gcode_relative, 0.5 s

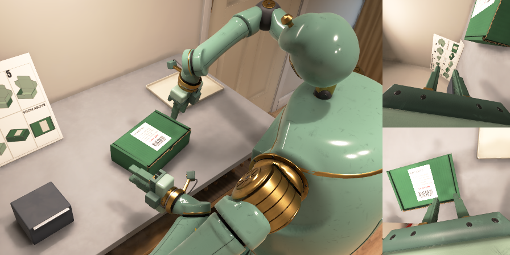R 466 -99 156, 21 0 -98, -5 -100 -1, 34. L 426 177 136, 100 -6 -1, -1 1 -100, 30. Base. Camera -27 719 954, 35 -65 -67, -84 -54 8

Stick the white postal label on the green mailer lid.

T1 G91 G1 X-2.8 Y-66.9 Z19.2
